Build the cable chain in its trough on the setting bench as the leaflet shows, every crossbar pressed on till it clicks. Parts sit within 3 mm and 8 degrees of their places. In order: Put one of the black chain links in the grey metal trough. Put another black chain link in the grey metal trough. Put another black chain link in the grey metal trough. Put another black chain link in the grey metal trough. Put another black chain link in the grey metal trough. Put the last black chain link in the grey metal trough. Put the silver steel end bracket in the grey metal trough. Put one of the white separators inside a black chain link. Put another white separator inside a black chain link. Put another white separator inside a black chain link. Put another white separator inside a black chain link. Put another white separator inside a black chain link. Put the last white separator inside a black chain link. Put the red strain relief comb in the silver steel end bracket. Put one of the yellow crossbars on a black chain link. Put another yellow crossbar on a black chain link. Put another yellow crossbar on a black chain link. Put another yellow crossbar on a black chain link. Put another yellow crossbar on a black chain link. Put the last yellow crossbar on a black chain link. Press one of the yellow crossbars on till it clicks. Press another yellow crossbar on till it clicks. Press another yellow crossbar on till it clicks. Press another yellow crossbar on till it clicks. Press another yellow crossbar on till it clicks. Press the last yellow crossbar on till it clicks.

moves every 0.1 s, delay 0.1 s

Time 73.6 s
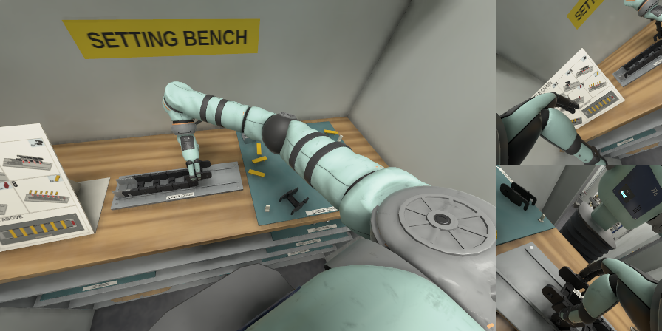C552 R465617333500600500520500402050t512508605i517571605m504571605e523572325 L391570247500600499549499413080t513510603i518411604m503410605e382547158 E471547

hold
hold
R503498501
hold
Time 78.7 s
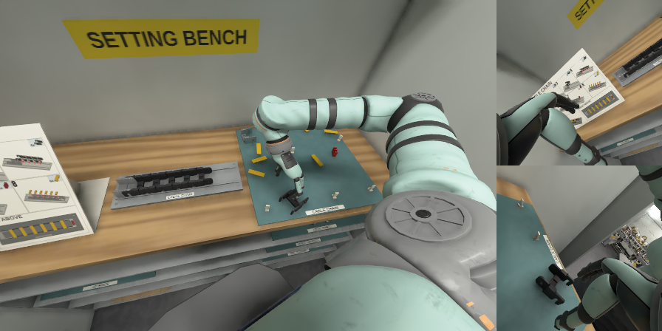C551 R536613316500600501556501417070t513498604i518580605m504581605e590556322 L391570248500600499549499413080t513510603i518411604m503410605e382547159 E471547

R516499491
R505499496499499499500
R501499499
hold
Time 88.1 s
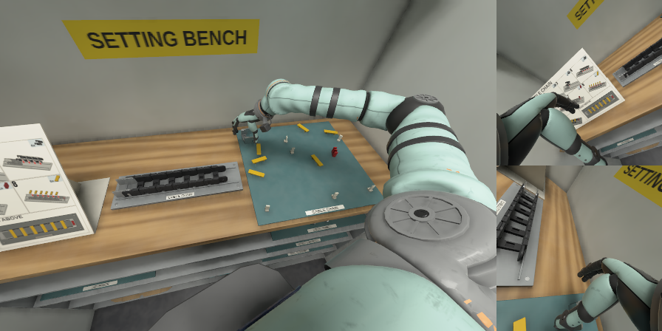C551 R502612368500600499419501558070t513498605i517581606m504581605e587557323 L391570248500600499549499413080t513510603i518411604m503410605e382547159 E471547

R503499531501536500500
R502499530501533499500
R502498525501525499500
R502498519502517499500
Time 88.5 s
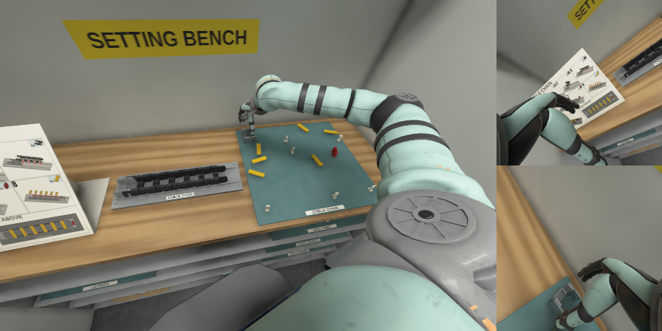C551 R504612383499600499461501592070t513498605i517581606m504581605e579559327 L391570247500600499549499413080t513510603i518411604m503410605e382547158 E471547

R501499510501509499500
R501499502501503499500
hold
hold
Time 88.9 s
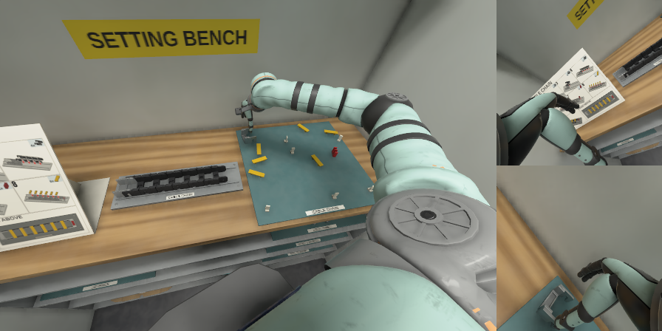C551 R504612386500600500469500595070t513498605i517581606m504581605e577560328 L391570247500600499549499413080t513510603i518411604m503410605e382547158 E471547

hold
hold
R500499499
R499499499
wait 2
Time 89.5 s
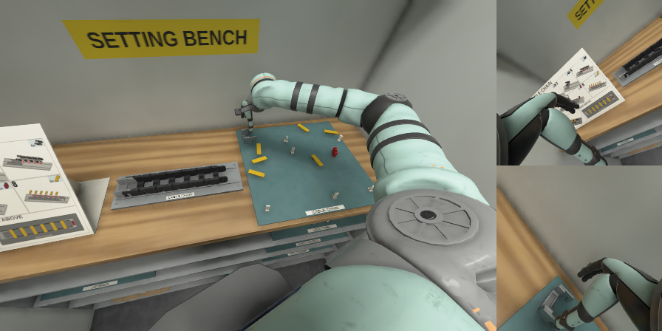C551 R504613386500600500469500595070t513498605i517581606m504581605e577560328 L391570247500600499549499413080t513510603i518411604m503410605e382547158 E471547

hold
R501509499
R501520500
R501523500
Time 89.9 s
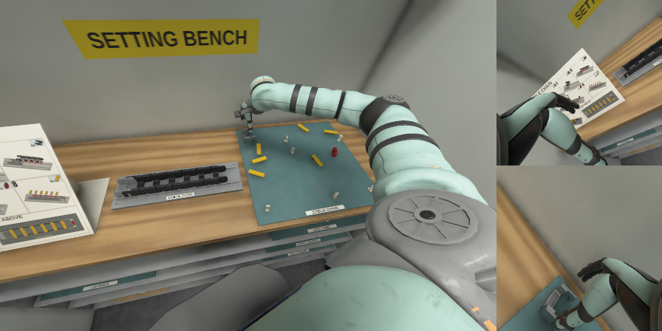C551 R504617386500600500469500595070t513498605i517581606m504581605e576562328 L391570247500600499549499413080t513510603i518411604m503410605e382547159 E471547

R501521500
R501517499
R501513499
R500509499
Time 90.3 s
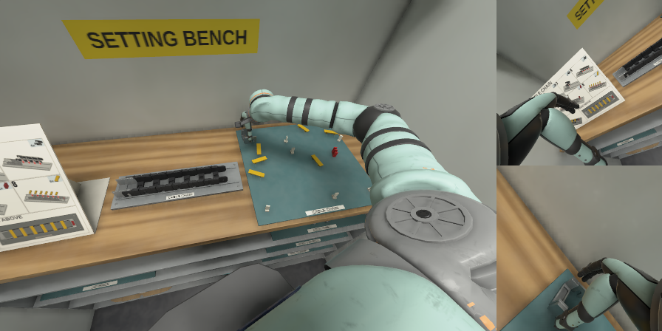C551 R504626386500600500469500595070t513498605i517581606m504581605e575567327 L391570247500600499549499413080t513510603i518411604m503410605e382547158 E471547

R501506499
hold
hold
hold
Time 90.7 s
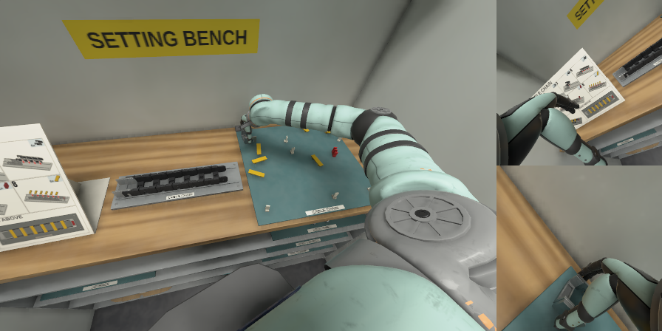C551 R504628386500600500469500595070t513498605i517581606m504581605e575568327 L391570247500600499549499413080t513510603i518411604m503410605e382547158 E471547

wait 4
Rt500505500i500496500m500494500
Rt500510500i500490500m500489500
Rt500511500i500489500m500488500
Rt500510500i500490500m499493500
Rt500504500i500499500m500499500
